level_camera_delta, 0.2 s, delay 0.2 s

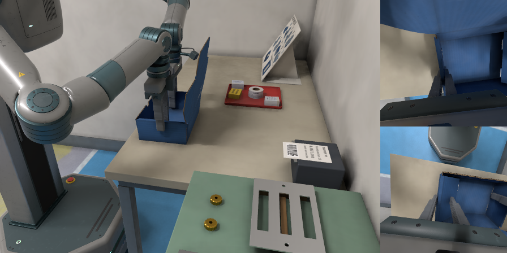R -89 470 847, 2 100 9, 20 -9 97, 41. L -68 507 1062, 0 100 0, -20 0 -98, 9. Base. Camera 1313, 0 50 87, 100 1 0

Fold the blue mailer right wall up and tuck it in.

R500515502490500503499 L500502499500500500495 B500500500
